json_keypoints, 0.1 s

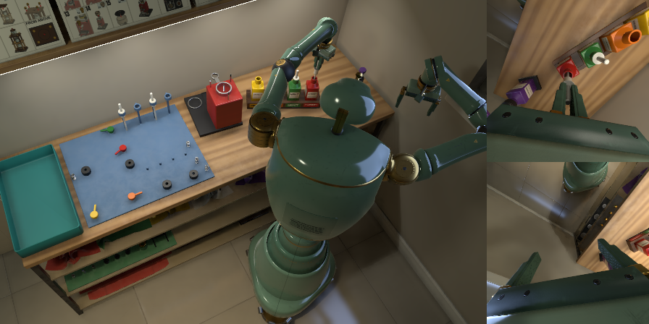R 397 -261 1186, 0 0 -100, 0 100 0, 110. L 637 149 1048, -1 0 -100, 39 92 0, 9. Base. Camera -875 48 2451, 53 15 -83, 32 -95 4
{"right": {"points": [397.0, -260.7, 1305.6, 397.1, -325.9, 1185.7, 397.1, -195.9, 1185.5]}, "left": {"points": [638.2, 148.8, 1168.5, 642.7, 162.2, 1048.4, 631.4, 135.7, 1048.5]}, "base": [0.0, 0.0, 0.000]}

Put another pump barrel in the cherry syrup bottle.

{"right": {"points": [396.8, -260.5, 1305.8, 396.9, -325.7, 1185.9, 396.9, -195.7, 1185.7]}, "left": {"points": [638.3, 149.5, 1150.3, 641.3, 158.7, 1030.3, 633.4, 140.3, 1030.4]}, "base": [0.0, 0.1, 0.000]}
